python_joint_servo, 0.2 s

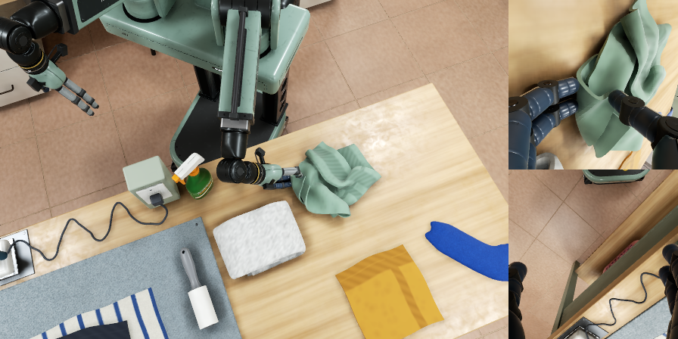R joints 0 113 4 0 -113 -90, 440 -170 1136, 0 0 -100, 0 100 0, 126, tips 0 -75 146, 12 74 147, -12 74 147. L joints 19 72 7 -42 -90 -66, 332 439 915, -42 57 -71, -41 58 71, 28, tips 0 23 146, 12 -22 147, -12 -22 147. Torso joints 707. Camera 700 507 2008, -30 -16 -94, -41 91 -2
right.servo_j([0.000, 1.968, 0.004, 0.000, -1.968, -1.571])
right.gripper.move(0.126)
right.move_thumb(0.000, -0.075, 0.146)
right.move_index(0.012, 0.074, 0.147)
right.move_middle(-0.012, 0.074, 0.147)
left.servo_j([0.325, 1.264, 0.007, -0.738, -1.566, -1.156])
left.gripper.move(0.028)
left.move_thumb(0.000, 0.023, 0.146)
left.move_index(0.012, -0.022, 0.147)
left.move_middle(-0.012, -0.022, 0.147)
torso.move(0.707)

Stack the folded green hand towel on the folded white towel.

left.servo_j([0.314, 1.281, 0.007, -0.735, -1.586, -1.160])
left.gripper.move(0.030)
left.move_thumb(0.000, 0.025, 0.145)
left.move_index(0.012, -0.023, 0.147)
left.move_middle(-0.012, -0.023, 0.147)
